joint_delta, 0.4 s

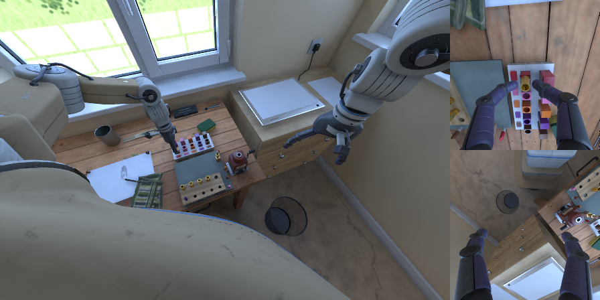R joints 109 11 -100 93 -83 18 81, 390 -123 298, 0 0 -100, 0 100 0, 126, tips 0 -74 146, 0 74 147. L joints 71 53 -99 86 -65 -10 -14, 365 401 65, 0 0 -100, 73 69 0, 24, tips 0 21 146, 0 -20 147. Torso joints 567. Base. Camera 83 28 672, 50 20 -84, 37 -93 0

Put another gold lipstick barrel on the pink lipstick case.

R500500500501500500500500 L525527516578455491549501t500500500i500500500 B500500500
